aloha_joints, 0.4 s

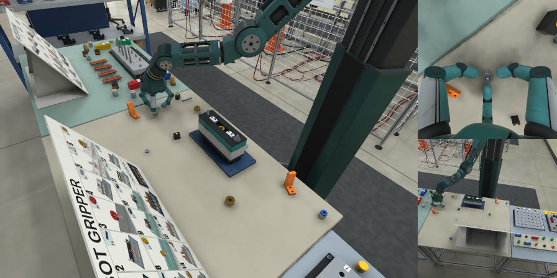R joints 9 33 50 -22 -48 -144, 614 -115 4, 0 0 -100, -82 58 0, 36, tips 0 -26 136, 23 13 136, -23 13 136. Torso joints 737. Base. Camera 539 658 551, -13 -72 -68, -99 14 4
[0.157, 0.576, 0.877, -0.391, -0.840, -2.511, 0.24, 0.000, -0.026, 0.136, 0.023, 0.013, 0.136, -0.023, 0.013, 0.136, 0.737, 0.000, 0.000, 0.000]

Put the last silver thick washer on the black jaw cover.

[0.158, 0.575, 0.880, -0.392, -0.840, -2.511, 0.16, 0.000, -0.017, 0.136, 0.016, 0.009, 0.136, -0.016, 0.009, 0.136, 0.737, 0.000, 0.000, -0.001]
